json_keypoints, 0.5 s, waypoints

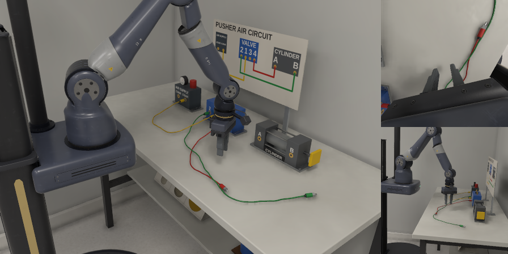R 461 -121 850, 0 0 -100, -85 -53 0, 31. Base. Camera -207 -975 1460, 48 76 -44, 85 -53 1
{"arm": {"points": [460.6, -121.5, 970.1, 482.2, -107.6, 850.2, 439.5, -134.6, 850.0]}, "base": [0.0, 0.0, 0.000]}

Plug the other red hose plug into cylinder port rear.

{"arm": {"points": [396.9, -215.7, 961.5, 422.3, -213.8, 841.5, 371.8, -216.5, 841.4]}, "base": [-0.1, 0.0, 0.000]}
